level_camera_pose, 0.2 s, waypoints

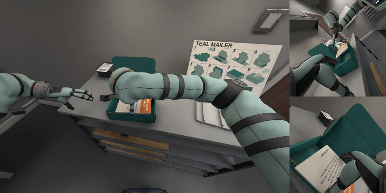R -45 329 284, 1 100 -1, 9 1 100, 81, tips 13 -19 99, 17 94 101, 4 94 103. L -278 325 275, 36 93 10, -89 38 -25, 81, tips 13 10 103, 18 -90 104, 3 -90 105. Base. Head 0 31. Camera 1269, 0 71 70, 100 0 0
R489582321501600499509501600081t500500500i500500500m500500500 L430581319536593510411538475081t500500500i500500500m500500500 B500500500 E500500

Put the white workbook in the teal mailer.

R487584327500600500509500600080t499514504i500489503m500490502 E499500
